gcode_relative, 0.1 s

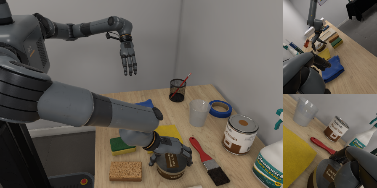R 578 -321 32, 15 -1 -99, 99 0 15, 96, tips 17 -25 116, 29 106 123, 6 104 124, -17 101 121. L 474 183 151, 0 -10 -99, -8 99 -10, 96, tips 17 13 122, 29 -103 124, 6 -107 125, -18 -107 121. Camera 392 -789 642, 14 82 -55, 99 -16 0

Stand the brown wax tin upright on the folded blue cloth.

T1 M100 (thumb) 0.0 6.2 3.3
T1 M100 (index) -0.1 -4.1 1.6
T1 M100 (middle) 0.0 3.6 -0.3
T1 M100 (ring) 0.2 1.7 0.2
